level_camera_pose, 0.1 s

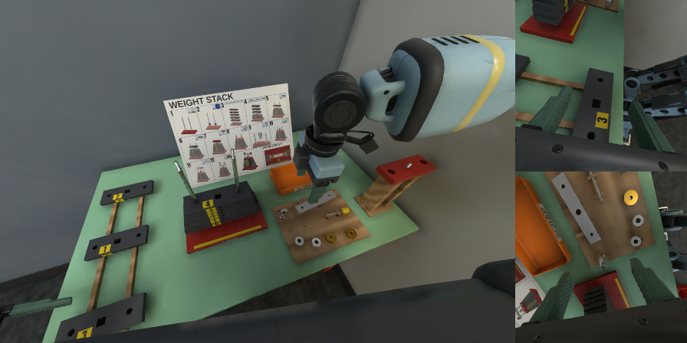R 121 336 253, 0 100 0, 15 0 -99, 74. L -372 428 -11, 81 53 27, 31 0 -95, 74. Base. Head -7 49. Camera 519, 0 75 66, 100 0 0
R530584313500600500515500401074 L407607247581553527531500405074 B500500500 E500500

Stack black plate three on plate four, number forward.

L407608247581553527531500405074
